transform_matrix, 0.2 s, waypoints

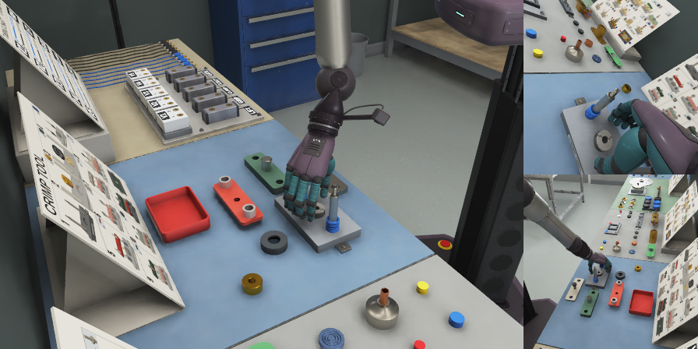R 455 262 826, 0 0 -100, 52 85 0, 64, tips 15 7 125, 21 86 126, 3 86 125, -13 86 121, -28 89 109. Camera 580 995 1401, -2 -83 -56, -100 5 -4
matrix: -0.854 0.520 0.002 0.455 0.520 0.854 0.002 0.262 0.000 0.003 -1.000 0.826; gripper: 0.064; thumb: 0.015 0.007 0.125; index: 0.021 0.086 0.126; middle: 0.003 0.086 0.125; ring: -0.013 0.086 0.121; little: -0.028 0.089 0.109

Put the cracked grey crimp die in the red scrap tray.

matrix: -0.854 0.520 0.001 0.453 0.520 0.854 0.001 0.261 0.000 0.001 -1.000 0.816; thumb: 0.015 0.008 0.125; index: 0.021 0.086 0.125; middle: 0.004 0.086 0.126; little: -0.027 0.088 0.109
